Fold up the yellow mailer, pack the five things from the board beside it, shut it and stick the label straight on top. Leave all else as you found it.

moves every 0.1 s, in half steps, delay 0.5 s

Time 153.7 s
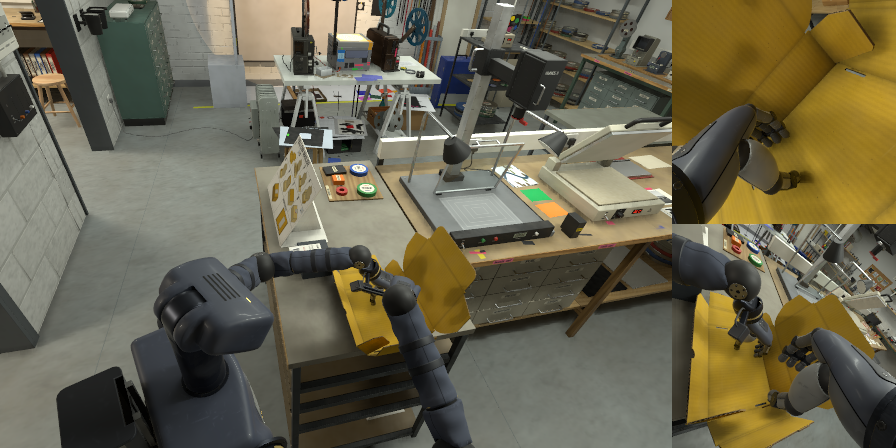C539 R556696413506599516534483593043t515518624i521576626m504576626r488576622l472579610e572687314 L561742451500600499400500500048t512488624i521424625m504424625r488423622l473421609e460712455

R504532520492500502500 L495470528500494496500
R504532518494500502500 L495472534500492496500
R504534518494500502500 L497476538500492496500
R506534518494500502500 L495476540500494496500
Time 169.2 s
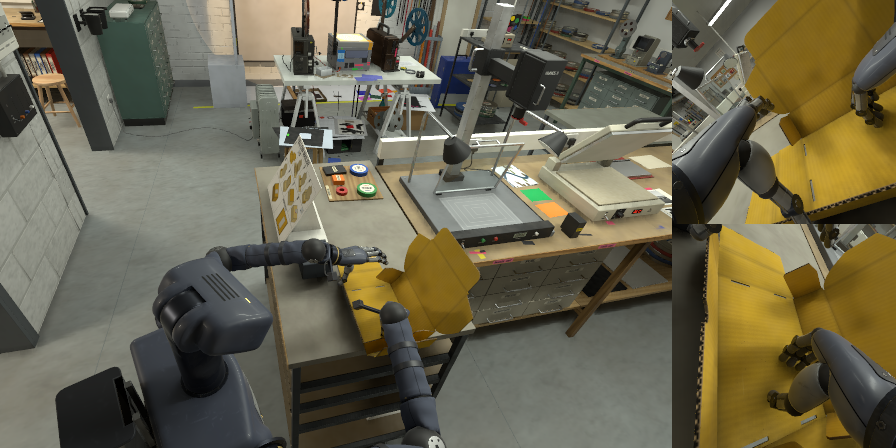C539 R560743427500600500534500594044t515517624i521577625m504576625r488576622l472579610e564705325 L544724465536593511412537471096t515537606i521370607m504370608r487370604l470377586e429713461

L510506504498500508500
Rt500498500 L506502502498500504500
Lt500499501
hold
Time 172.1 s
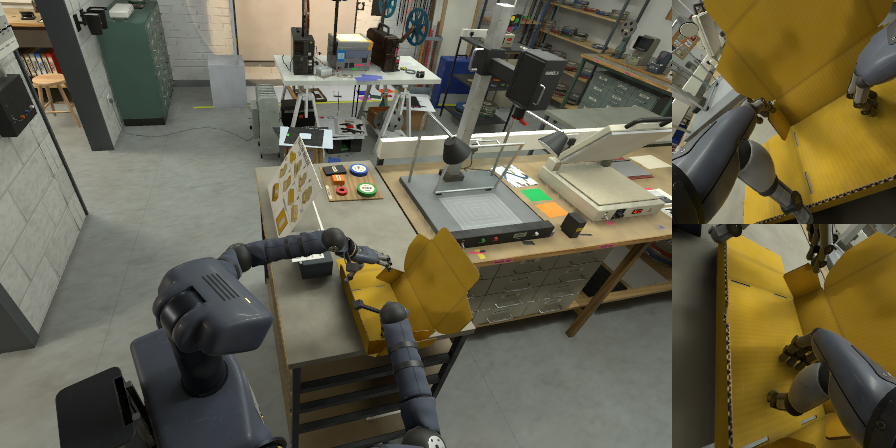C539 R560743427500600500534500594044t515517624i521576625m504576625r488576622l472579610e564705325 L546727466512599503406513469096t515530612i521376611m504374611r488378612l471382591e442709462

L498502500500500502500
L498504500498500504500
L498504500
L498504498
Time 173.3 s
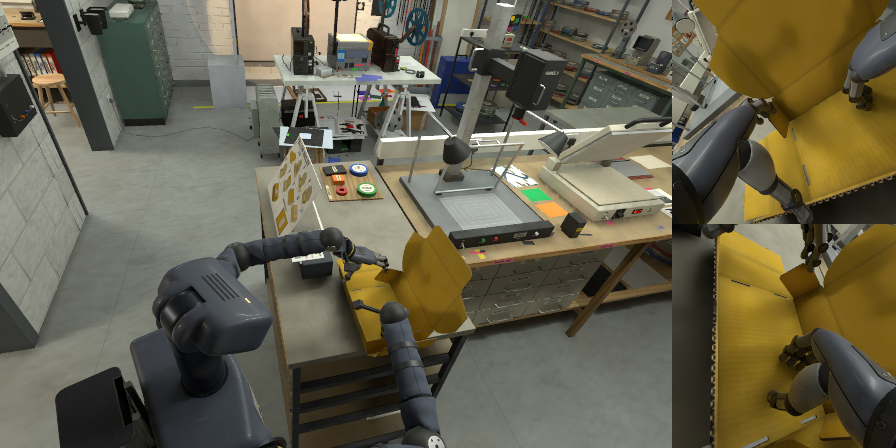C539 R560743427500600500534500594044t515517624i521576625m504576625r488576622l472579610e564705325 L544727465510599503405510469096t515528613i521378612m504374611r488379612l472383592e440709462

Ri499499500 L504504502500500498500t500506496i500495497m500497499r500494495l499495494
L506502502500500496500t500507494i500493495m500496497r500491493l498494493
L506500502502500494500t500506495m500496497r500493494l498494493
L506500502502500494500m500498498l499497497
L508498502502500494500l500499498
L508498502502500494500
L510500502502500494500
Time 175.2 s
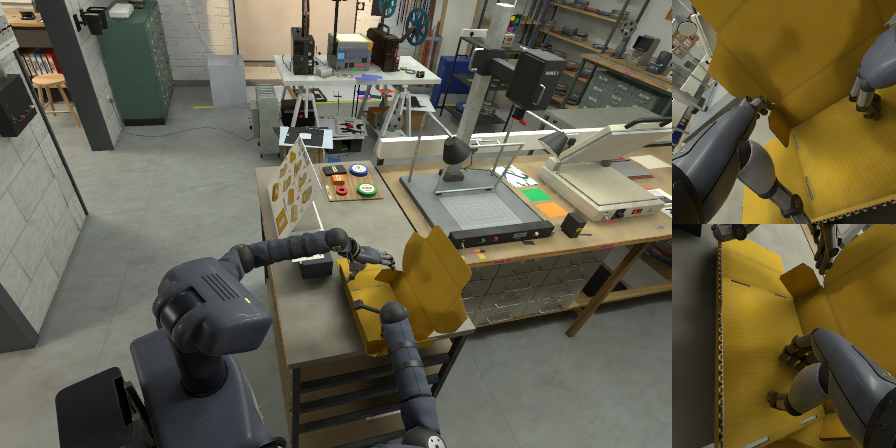C539 R560743427500600500534500594044t515517624i521576625m504576625r488576622l472579610e564705325 L548728466512599503406512469096t515537606i521370607m504370608r488369605l470377586e445710461

R500512500
L502510500
Rt501497500 L504512498500498500500
L504512494500494500500
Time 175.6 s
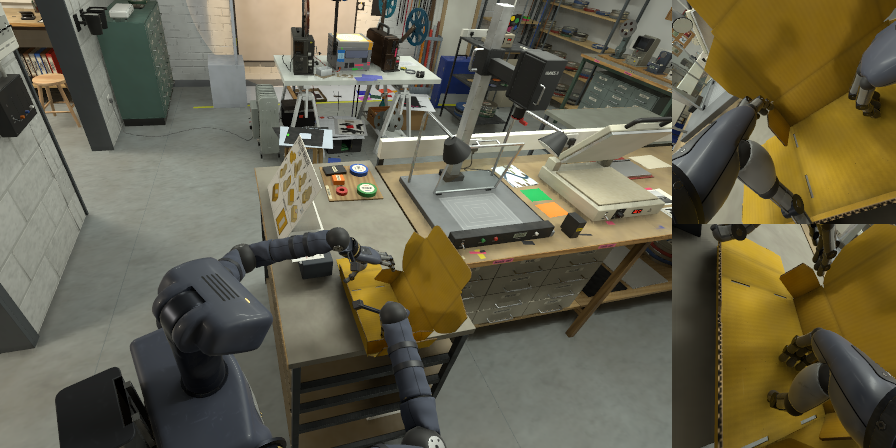C539 R560743427500600500534500594043t515518625i521576625m504576625r488576622l472579610e564705325 L548728466510600503405510469096t515537606i521370607m504370608r488369605l470377586e445709461

L504510492500492498500
L502510492500490498500
L502510490500488498500t504499501e496502500
L502510488500488498500t505499501
L504510490500486498500t506499501
Rt502498500 L504510490500486498500t507499501
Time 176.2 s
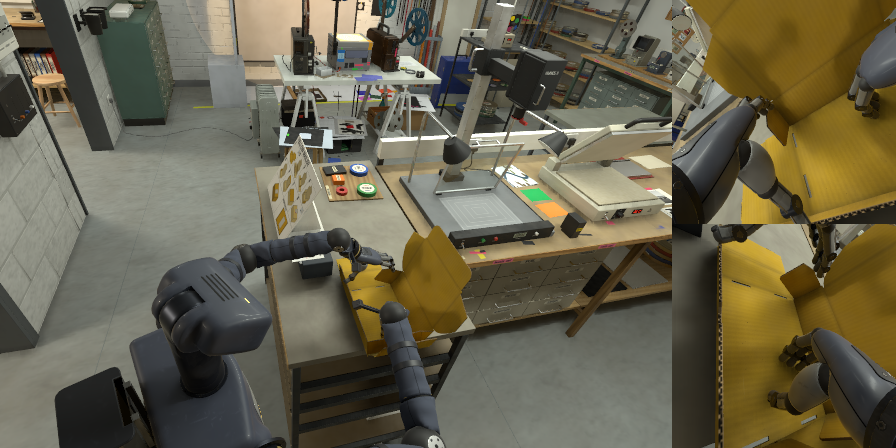C539 R560743427500600500534500594044t514517625i521576625m504576625r488576622l472579610e564705325 L548729465509600503406509467096t512536606i521370607m504370608r488369605l470377586e446710461

L504510490500486498500
L502508490500486500500t507498501
L502508490500486500500t507498502
L502508492502488500500t502499501
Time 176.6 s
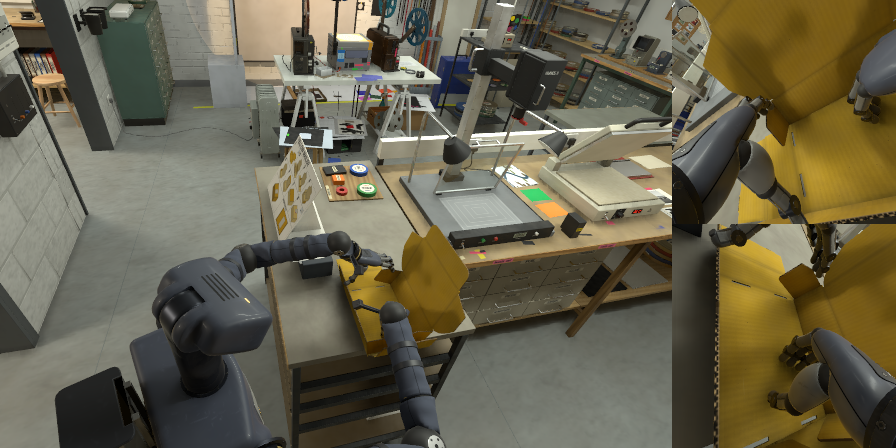C539 R560743428500600500534500594044t514517624i521576625m504576625r488576622l472579610e564705325 L548729464508600503410509458096t512537606i521370607m504369608r488369605l470377586e447709461

Rt502498500 L500506492500488502500t497501500m500501501
L498506492498488502500
Ri500501500 L500506492498488502500t497501499
L500506492498488502500
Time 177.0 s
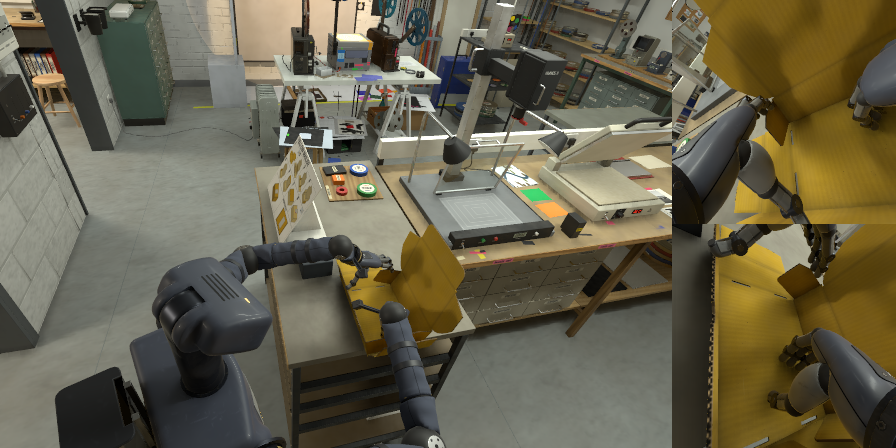C539 R560743428500600500534500594044t514517624i521576625m504576625r488576622l472579610e564705325 L548729462508600503413508451096t518536606i521370607m504369608r488369605l470377586e448710460

Rt503498501m500501500 L500504492498488504500
L500506494498488504500m500502502
L500506494498490504500
Rt502498501 L500506492496490504500m501502502
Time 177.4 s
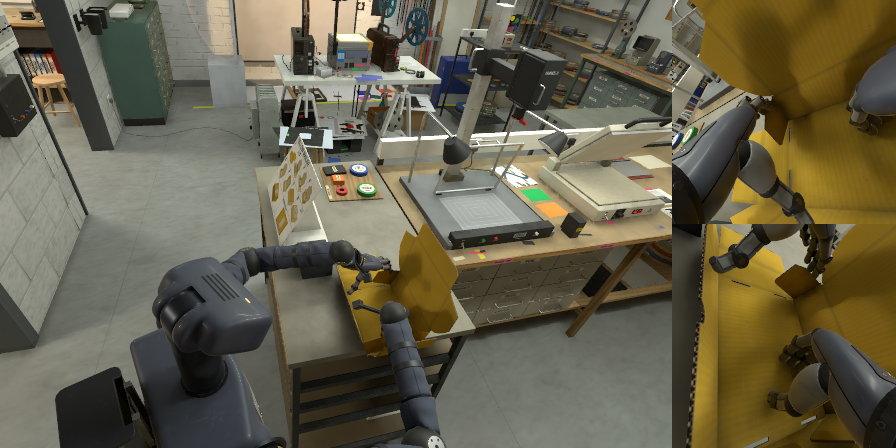C539 R560743428500600501534499594044t515517624i521576625m504576625r488576622l472579610e564705325 L548730460507600504418508443096t516536607i521370607m504369607r488369605l470377586e450711459

L500506492496488504500
Rt502498501 L500506494496488504500
L500506494496490504500
L500506494496492504500m501502501
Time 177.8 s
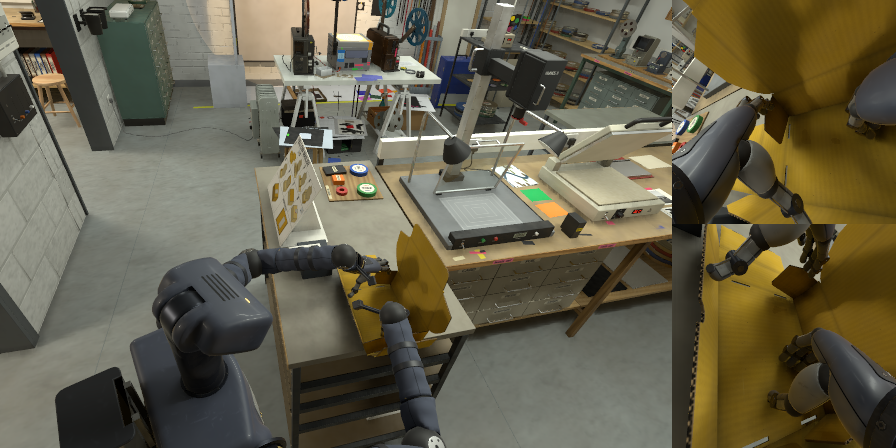C539 R560743427500600500534499594045t515517624i521577625m504577625r488576622l472579610e564705325 L548730458506600504424507436096t515536606i521370607m503369608r488369605l470377586e452712458

Rt502498500 L502506496494492504500
L502506498494494504500
L502506498496496504500
L502506498498498504500
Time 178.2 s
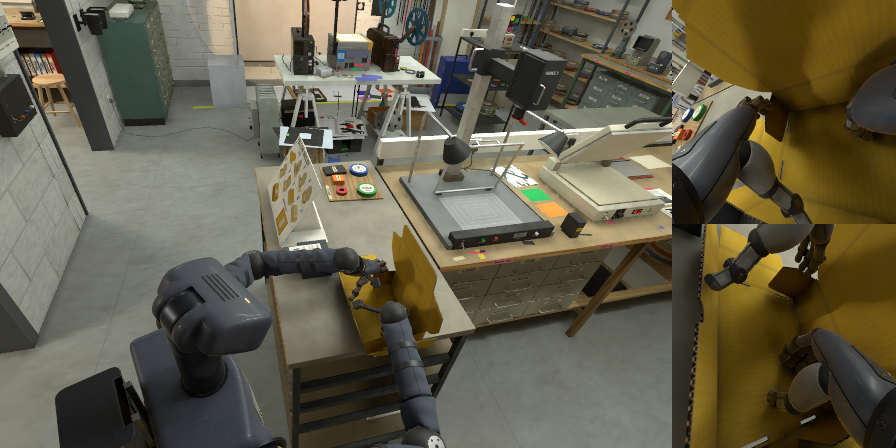C539 R560743427500600500534500594044t515517625i521577625m504577625r488576622l472579610e564705325 L547731456504600503429505429096t515536606i521370607m504369608r488369605l470377586e454712457

hold
hold
Rt501498500
L502504502m500501501
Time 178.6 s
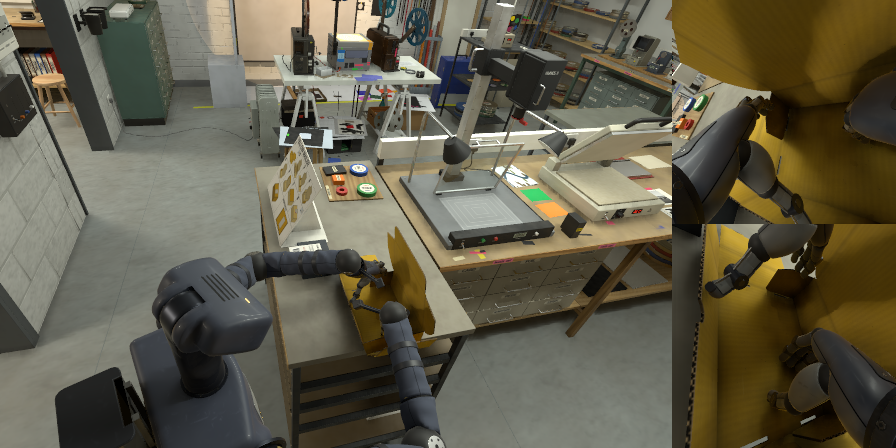C539 R560743427500600500534500594045t515517624i521577625m504577625r488576622l472579610e564705325 L547731455502600501434502425096t515536606i521370607m504370608r488369605l470377586e456713456

Ri500499500 L500502504494502502500
L500500504490506504500
L498500506488508504500
L496498508486510504500m501501501
L494500510488514502500
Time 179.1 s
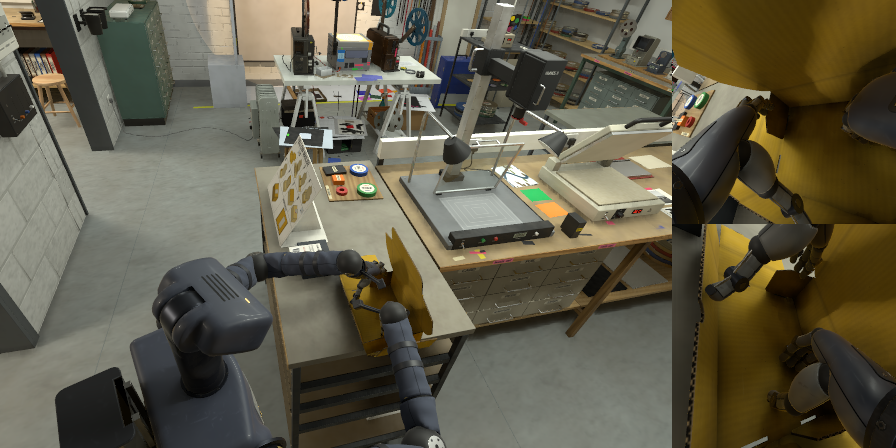C539 R560743427500600500534500594045t515517624i521577625m504577625r488576622l472579610e564705325 L547731455502600501434502425096t515536606i521370607m504370608r488369605l470377586e457713456

L492502510490518500500
Rt502499501 L492504510490520498500
L492504512490522498500
L492506512490522498500
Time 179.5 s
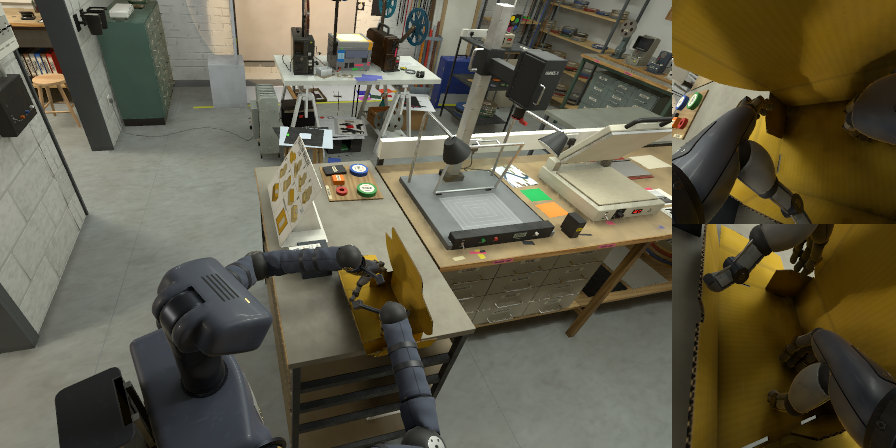C539 R560743427500600500534500594045t515517624i521577625m504577625r488576622l472579610e564705325 L546730456500600495431496428096t515536606i521370607m504370608r488369605l470377586e456712457

L492506512492520498500m502500502
L490508514492520496500
L490508514494522496500
L492510514494522496500m500500501
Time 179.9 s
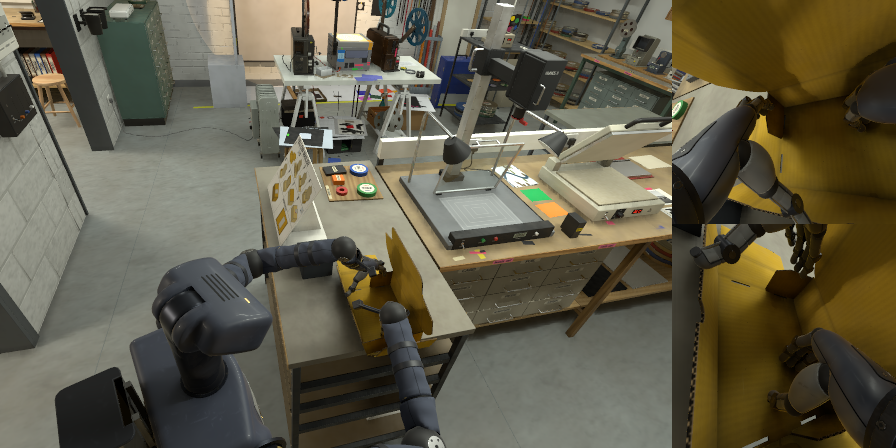C539 R560743427500600500534500594044t515518625i521576625m504577625r488576622l472579610e564705325 L544729458501599488420494440096t515536606i521370607m504370608r488369605l470377586e450712459

L496510514494520496500
L494510516494520496500
L494510514494520496500
Rt501498500 L494512512496516492500m499501500
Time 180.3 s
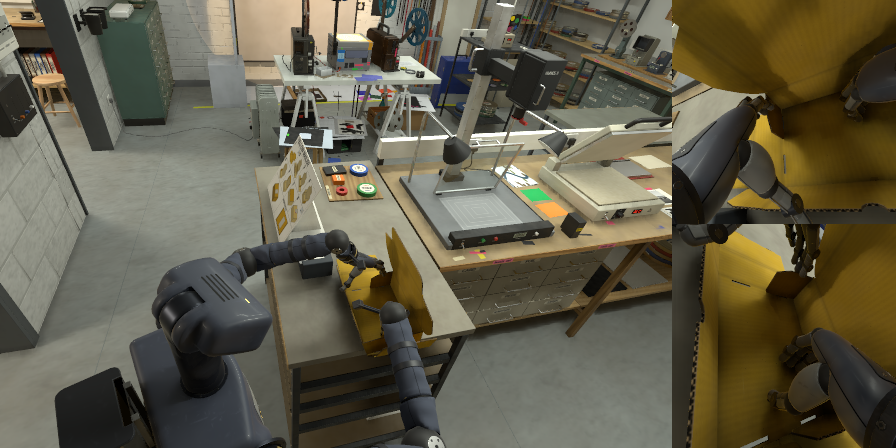C539 R560743427500600500534500594044t515518625i521576625m504577625r488576622l472579610e564705325 L542730460503599485413496451096t515536606i521370607m505369609r488369605l470377586e445712460

L498516508498512488500
L500518504498506486500m498501500
L500516502498498486500e470510499
Ri500501500 L504512496498490488500
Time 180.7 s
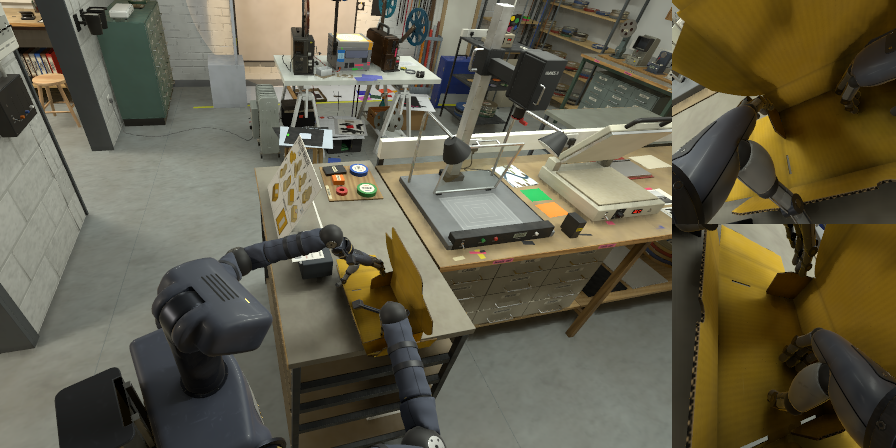C539 R560743427500600500534500594044t515518625i521576625m504577625r488576622l472579610e564705325 L540730462506598482407499464096t515536606i521370607m505369609r488369605l470377586e440713460

L508510492498486492500m499502501
L512512488500482494500m501500500
L514516484502480496500
Rt503498500 L516516484502478496500t503499501
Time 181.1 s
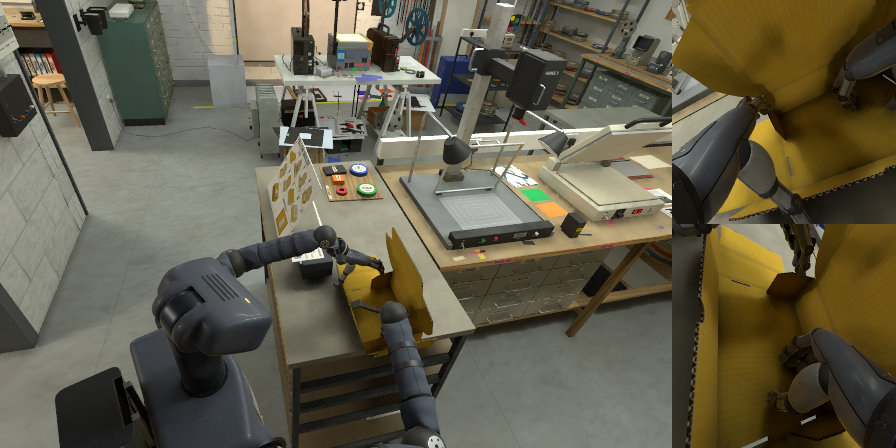C539 R560743427500600500534500594044t515517624i521576625m504577625r488576622l472579610e564705325 L540732463517597481406510467096t515537606i521370607m504370608r488369605l470377586e434715460

L518518484500478496500
L518520486500480496500t505499501
L518520486502482496500
Rt503498501 L516522488502484496500t507499502
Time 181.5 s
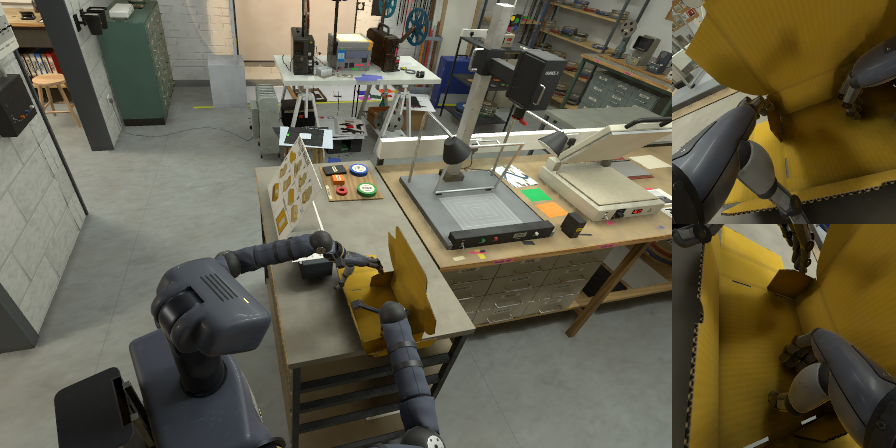C539 R560743427501600500534500594044t514518624i521577625m504577625r488576622l472579610e564705325 L541732461521596483411512457096t512537605i521370607m504370608r488369605l470377586e433717459

Ri500499500 L514522490502486496500t508499502
L512524492t509499502
Lt509500501
L510524494504496494500t510500501
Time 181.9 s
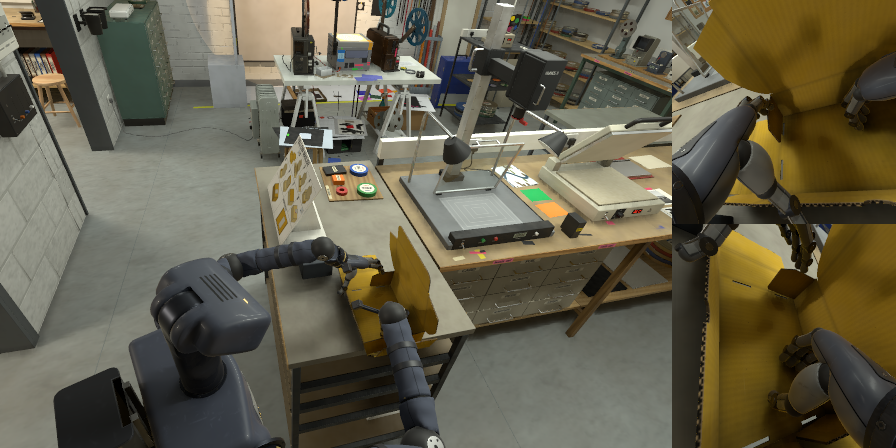C539 R560743427501600500534499594045t514517624i521577625m504577625r488576622l472579610e564705325 L542732459524596486417512445096t511537605i521370607m504370608r488369605l470377586e436718458

hold
Rt504498500 Lt510500500
Lt509500500
L510524496502496498500t509500500
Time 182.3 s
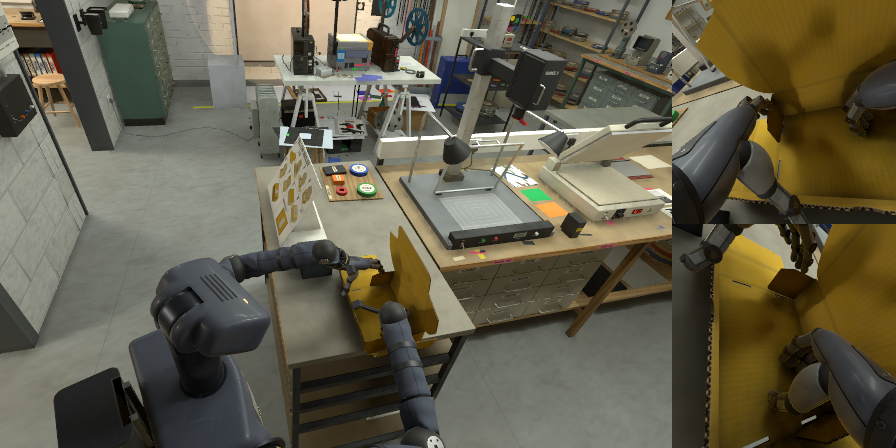C539 R560743427501600500534500594044t515517624i521576625m504577625r488576622l472579610e564705325 L543731458524596487420512441096t512536607i521370607m504370608r488369605l470377585e438719458

Ri500501500 L510522496
Rt503499501 L510520496502496500500
L508518496502496502500t506499500
L508514496502496502500t504499500
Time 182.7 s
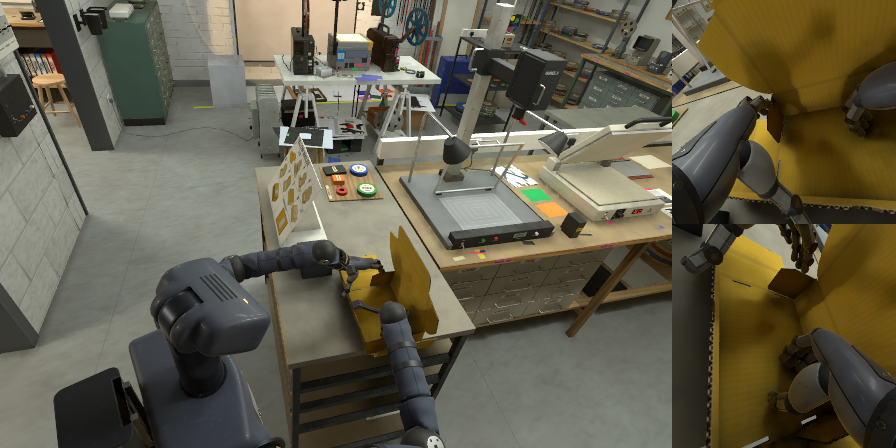C539 R560743427501600500534500594044t515517624i521576625m504577625r488576622l472579610e564705325 L543731458524596487420512441096t515536606i521370607m504370608r488369605l470377585e438719458

L508512496502496502500t502499500m499501501
L508512496500494502500t501498501
Rt502499500 L510510494500492502500t500498501
L510512494500490504500t500498502
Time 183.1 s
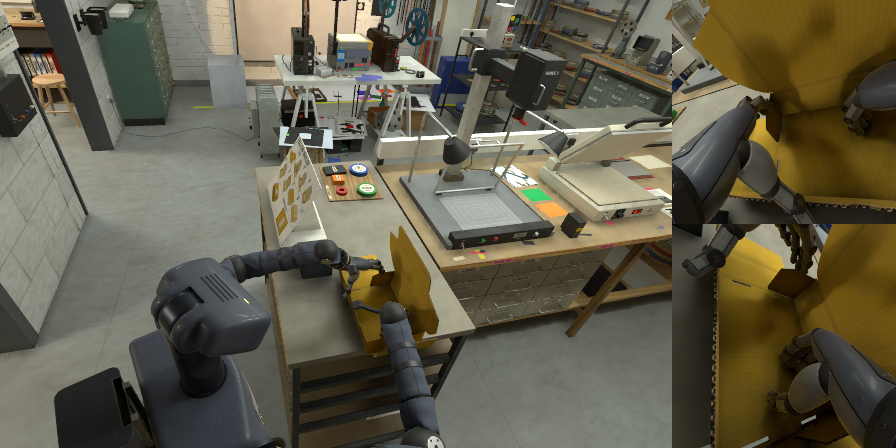C539 R560743427501600500534500594044t516517624i521576625m504577625r488576622l472579610e564705325 L543732458522597486420510441096t519537606i521370607m505369608r488369605l470376585e439719458

L508512494500492502500
Rt501499500 L508510494500492502500t502498502
L510510494500492502500
L510510494500490502500t503498501m500502501
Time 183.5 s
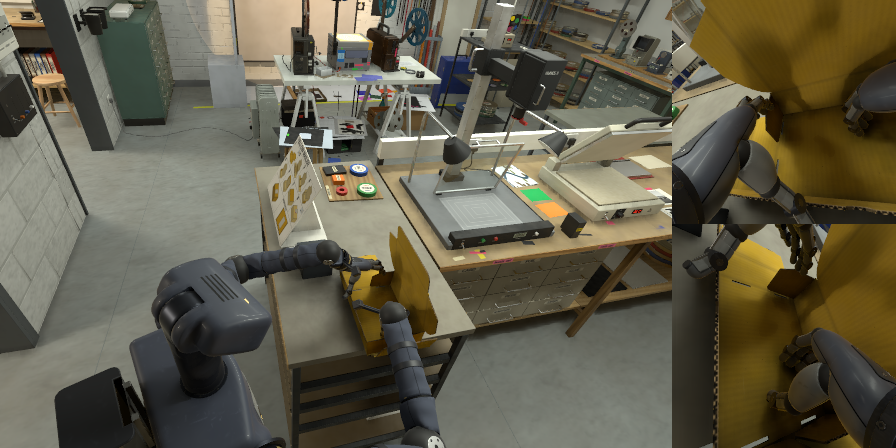C539 R560743427500600500534500594045t516517625i521577625m504577625r488576622l472579610e564705325 L544732457520597487422508438096t518538605i521370607m504369607r488369605l470376585e441719457

L508510494500490502500
L508510494500492500500
Rt501500500 L508508496500494500500
L508508496500494500500
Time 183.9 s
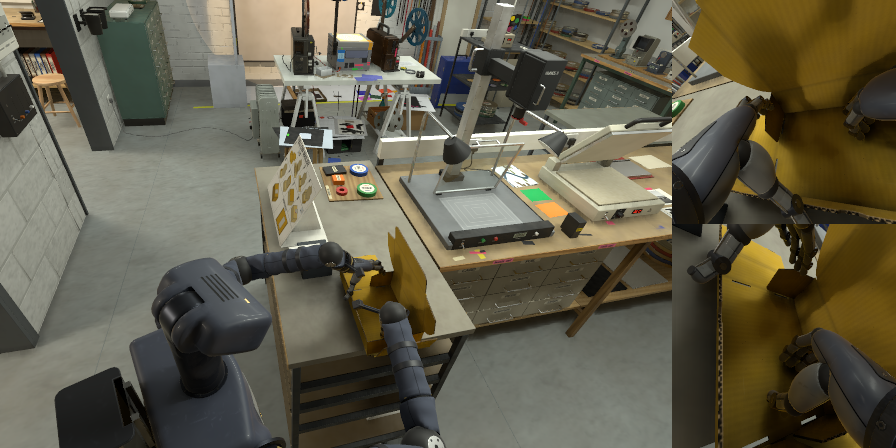C539 R560743427500600500534500594045t516517624i521576625m504577625r488576622l472579610e564705325 L545732457520597488426507434096t515537606i521370607m503369608r488369605l470376585e444719457

L508508496m501501502
Rt501501501i501500501m500499500
L504508498500498500500
L504510498
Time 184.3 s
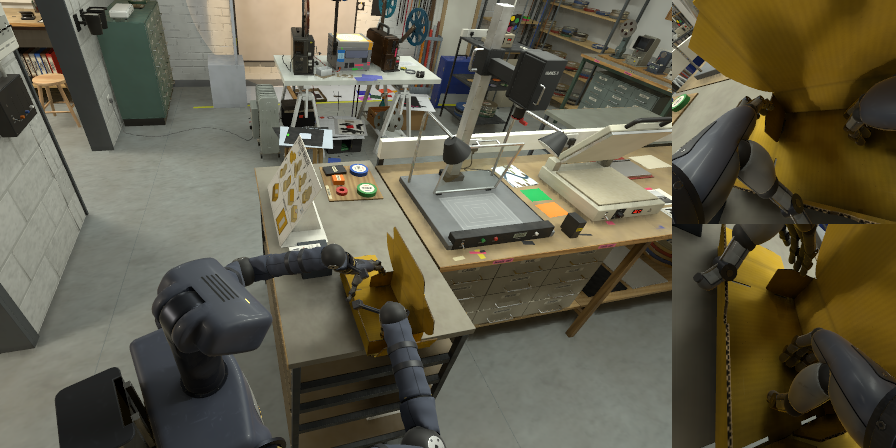C539 R560743427500600500534500594045t515517624i521576625m504577625r488576622l472579610e564705325 L546732456520597489429506430096t515536606i521370607m504370608r488369605l469376585e446719456

Lt504499501m500501500
Rt500501500
Ri500500499 L506510498502500500500
hold
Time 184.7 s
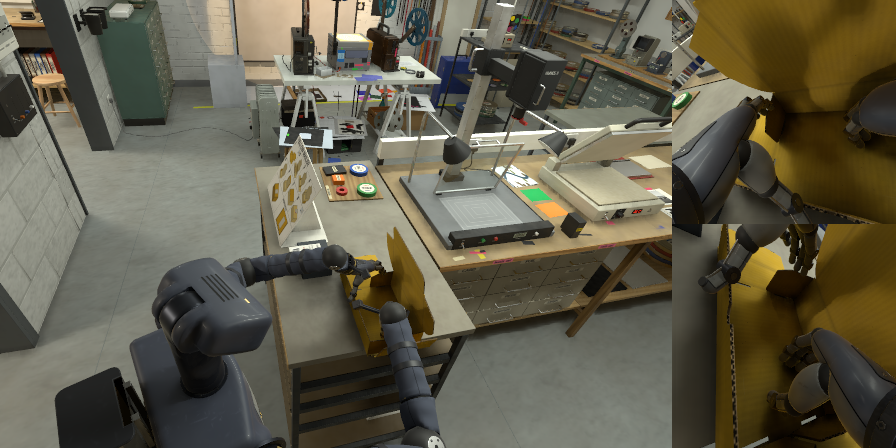C539 R560743427500600500534499594044t516517625i521576626m504576625r488576622l472579610e564705325 L546732456520597489431506428096t515536606i521370607m505370609r488369605l469376585e446719456

L506508498504500498500t504499501
R502510500 L508508498504498496500
R502500498500498500500 L506510500504498496500m500499500
R502486496500494500500m500501500r500501500 L506510498506500496500
R502468496502492500500 Lt503499501m500499499
R502454494502490500500t500499499i500501500l500501500
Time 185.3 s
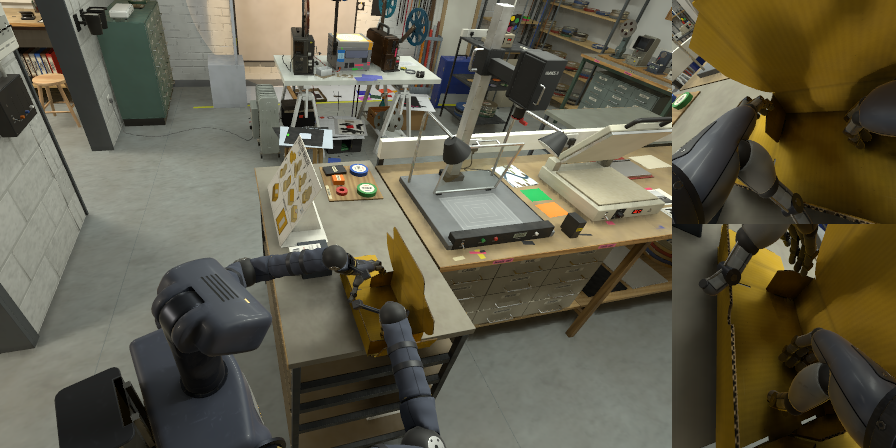C539 R560743427500600500534500594044t515517625i521576625m504576625r488576622l472579610e564705325 L546732456520597490430507429096t515536606i521370607m504370609r488369605l469376584e446720456

R504444492500488500500m500501500r500501500 Lt501499501
R504440492502486500500t500498500e512466492
R504440488504486500500 Lt501499501
R504442482508488500500i500501500m500501500r500501500l500501500
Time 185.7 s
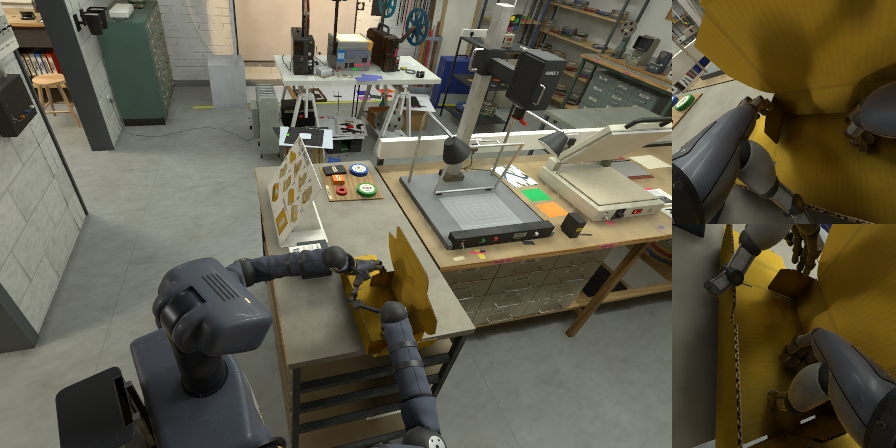C539 R560741427500600500532500595043t515518625i521576625m504576625r488577622l472579610e565704325 L547731456522597492430510429096t517537606i521370607m504370609r488369605l469376584e446720456

R506442480510490500500 L504512500502498498500t501499501
R505444478510488498500
R503444478510488498500 Lt500499501
R503446476512488500500t500499500r500501500
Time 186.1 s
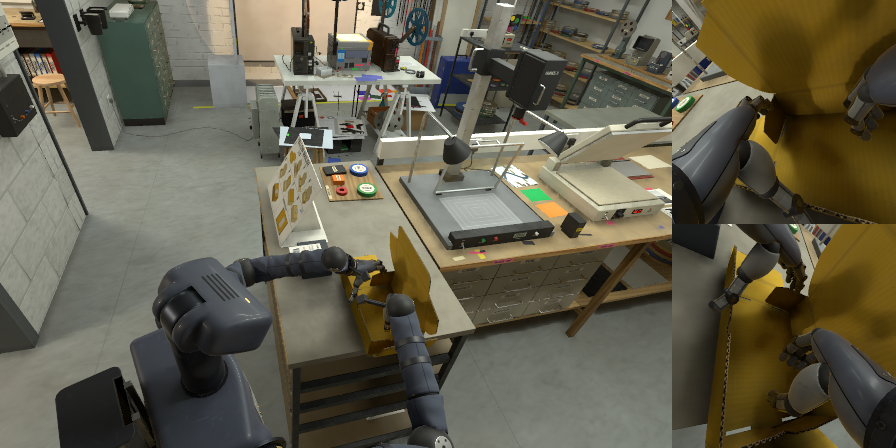C539 R560728425501600502523498597046t515516624i521577625m504577625r488578622l472580610e567698323 L547731456522597492430510429096t516537606i521370607m504369608r488369605l469376584e446719456

R507450468514488500500
R511456460518488500500
R515462454520488502500
R517466450522486501500i499501500m500501500l500501500
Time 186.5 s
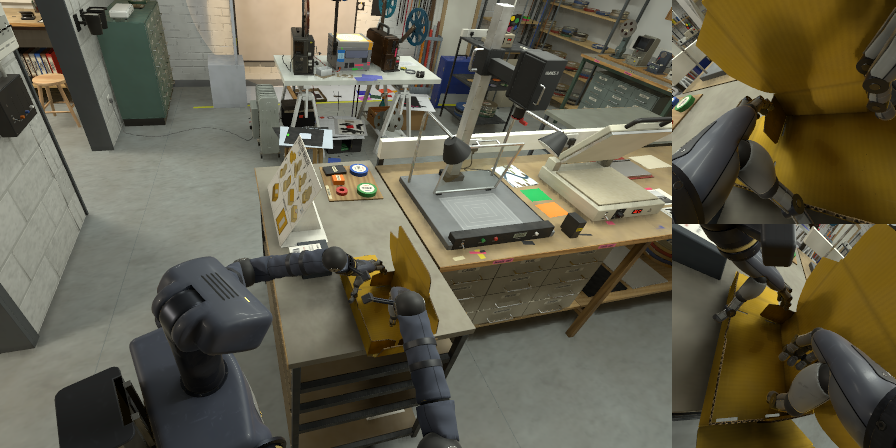C539 R561716421502600509514491599047t515516624i522578625m504578625r488578622l472580610e570695317 L547731456522597492431509429096t516536606i521370607m504369608r488369605l469376584e446719456

R519468450524486501500 Lt500499500
R519468450524486501500t500499500i500501500m500501500r500501500l500501500
R519476450524486501500e498516428
R519490450524488501500t500499500i500501500m500501500l500501500
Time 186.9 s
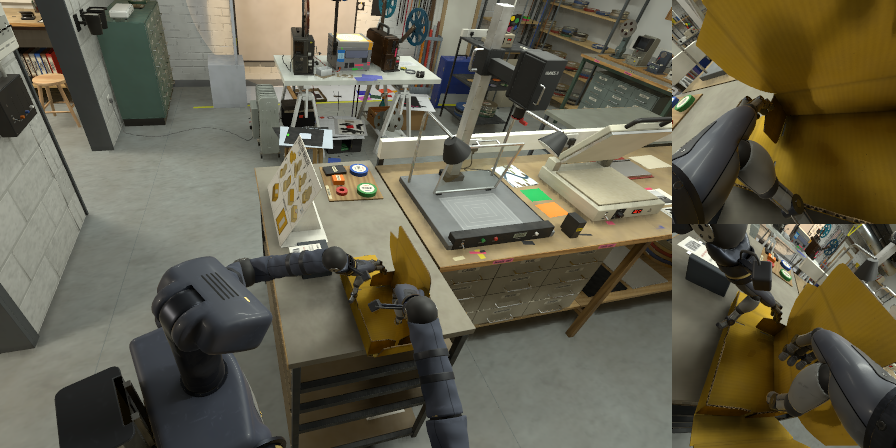C539 R562705413501598521505479598048t515515624i522578625m504578625r488579622l472580610e572695305 L547731456522597492431509428096t516536606i521370607m504369608r488369605l469376584e446719456

R519506450526488503500
R519520450528488505500t500499500i500501500m500501500r500501500 Lt501498502
R519528450528490505500
R519530450528490505500t500499500i500501500m500501500l500501500
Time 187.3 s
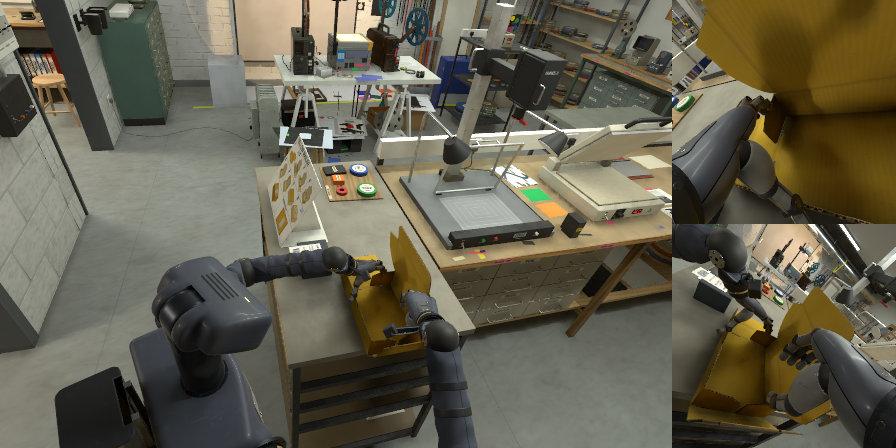C539 R565697403498592538495461592049t515515624i521579625m504579625r488580622l472581610e573699290 L547731456522597492431509428096t515537605i521370607m504369608r488369605l469376584e446720456

R517532452528490505500
R517536458526490505500
R513546474524492505500
R508554490520494504500
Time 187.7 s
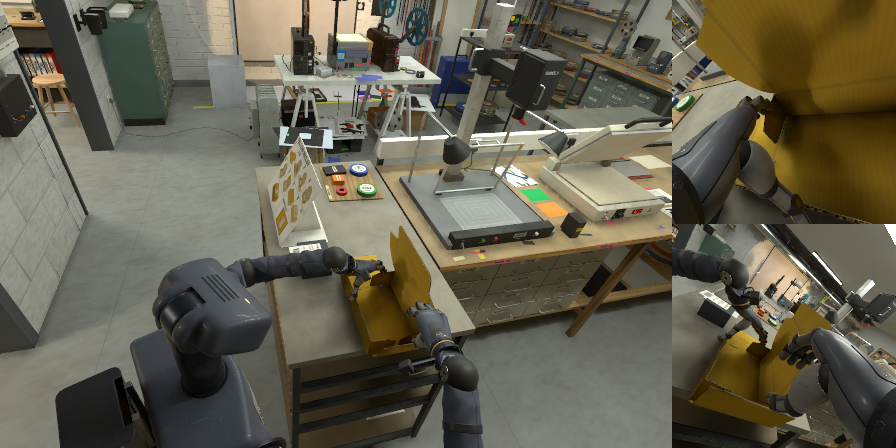C539 R569699391491581558488441580051t515514624i521580625m504580625r488581622l472582610e568708273 L547731456522597492431509428096t515537606i521370607m504369608r488369605l469376584e446720456

R504562504516494504500
R502564510514496504500
R500560512512498504500e466546519
R500554510512498504500
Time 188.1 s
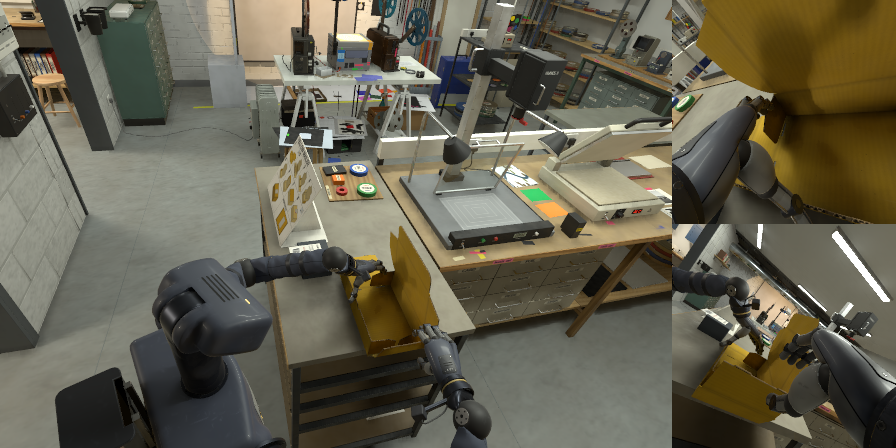C539 R572706382484567573486426565052t515513624i521580625m504581625r488581622l472583610e559721264 L547731456522597492431509428096t515537606i521370607m504369608r488369605l469376584e446720456

R500544508510498502500
R500534508506498502500
R502518506
hold
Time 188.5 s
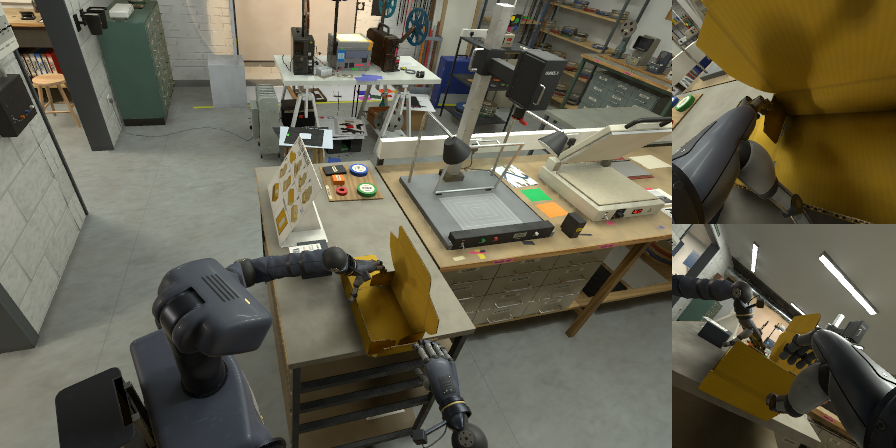C539 R572717383481559579486419557052t515513624i521580625m504581625r488581622l472583610e550733268 L547731456522597492431509428096t515537606i521370607m504369608r488369605l469376584e446720456

R500502500500500500500
hold
Lt500498502
hold
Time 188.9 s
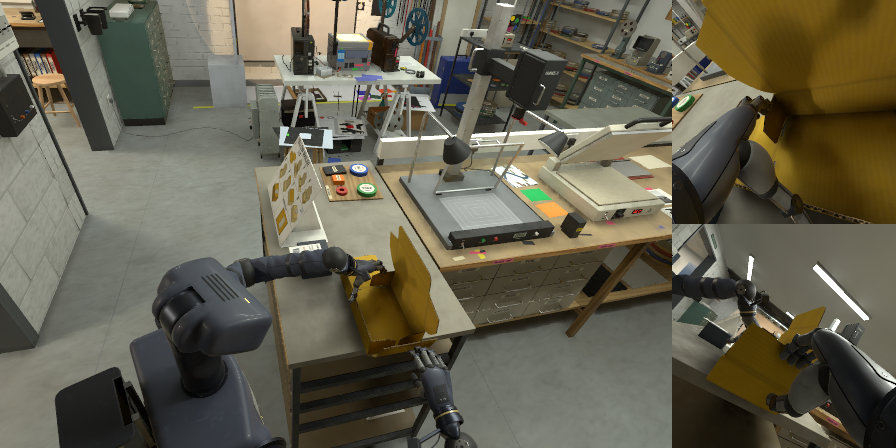C539 R572725385479553582487415551052t515513624i521580625m504581625r488581622l472583610e546739271 L547731456522597492431509428096t515537606i521370607m504369608r488369605l469376584e446720456

R502502506 L502510500504500496500
R500504512
R498506516 L502510500504498496500
R498506518 L502510500504498496500t501498501
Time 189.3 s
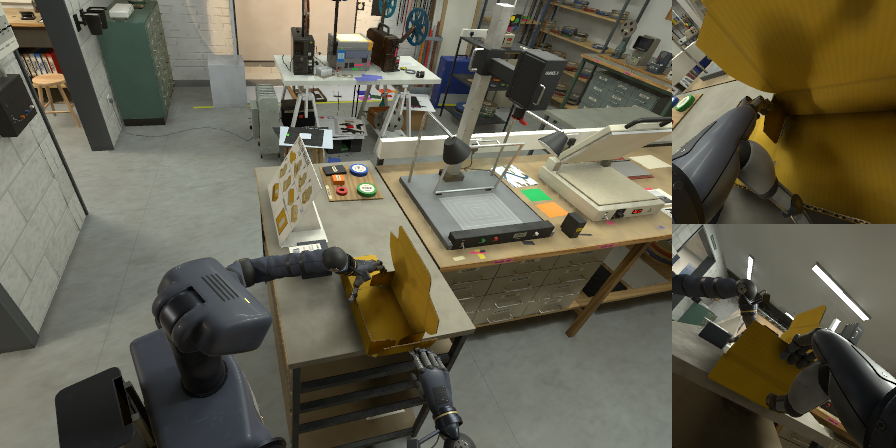C539 R572725385479553582486415551052t515513624i521580625m504581625r488581622l472583610e546739271 L547731456522597492431509428096t515536606i521370607m504369608r488369605l469376584e446720456

R499506522
R499506524 L504510500504500498500
R499502524
R497496524e510494514
R493492526
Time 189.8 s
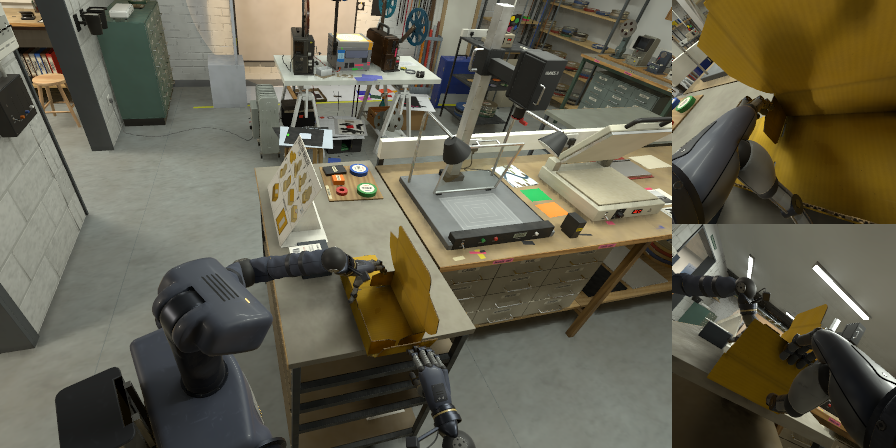C539 R571726387479553582486415551052t515513624i521580625m504581625r488581622l472583610e546739273 L547731456523597493431511428096t515536607i521370607m504369608r488369605l469376584e446720456

R489492528
R493492526m501502501
R493494522m501502501 Lt501500500
R493494522
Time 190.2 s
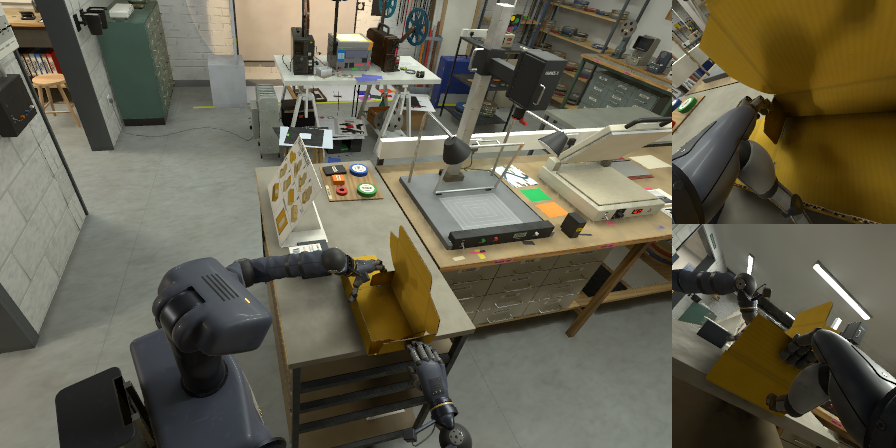C539 R571726391479552582487415551051t515513624i521580625m503579625r488581622l472583610e547740276 L547731456523597493431512429096t514537606i521370607m504369608r488369605l469376584e446720456

R495496524m500501500 Lt500501499
R495500526
R493500524 Lt499501499
R493500522 Lt500501499
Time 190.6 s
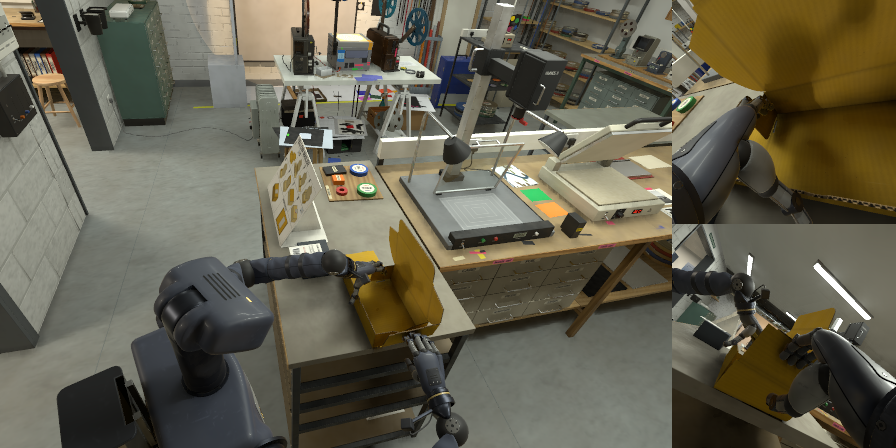C539 R569724397478553582487415551052t515513624i521580625m504581626r488581622l472583610e548739280 L547733456524597494431513429096t515535607i521370607m504369608r488369605l469376584e445721455

R494502520m500501500
R494504518 Lt504502500
R494504514
R494504508i501502501 Lt507501500
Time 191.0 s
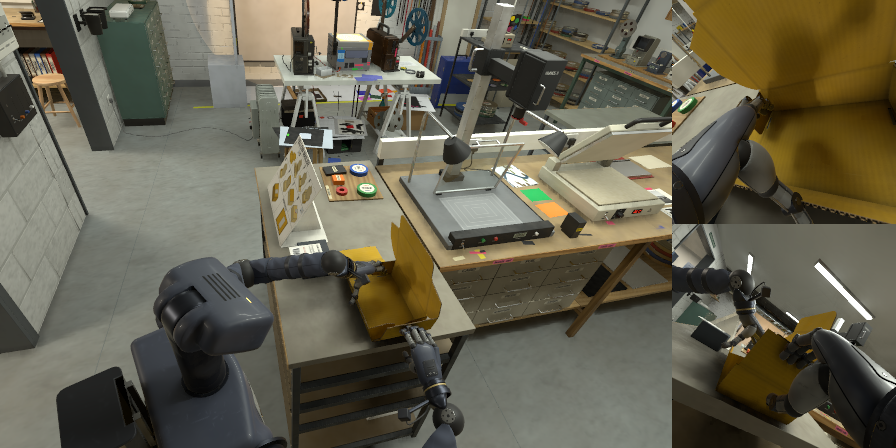C539 R568724402479553582487415551052t515513624i521580625m504581626r488581622l472583610e549739284 L547732456524597494431513429096t514535606i521370607m504369608r488369605l469376584e445721455

Ri501503501 Lt506500500
Ri501504501 Lt506500500
Ri501505501 Lt507500500
Lt508500500
